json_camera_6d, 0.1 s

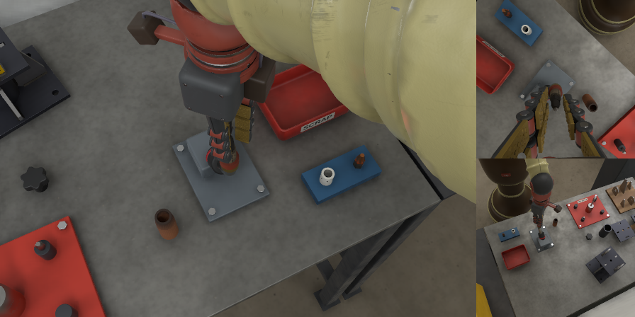R -12 -24 614, 1 44 90, -35 84 -40, 21. Camera 714, -1 -44 -90
{"arm": {"position": [-0.012, -0.024, 0.614], "rotation": [0.935, 0.315, -0.165, -0.355, 0.843, -0.404], "gripper": 0.021}}

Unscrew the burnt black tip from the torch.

{"arm": {"position": [-0.012, -0.024, 0.614], "rotation": [0.935, 0.314, -0.164, -0.354, 0.844, -0.404], "gripper": 0.006}}
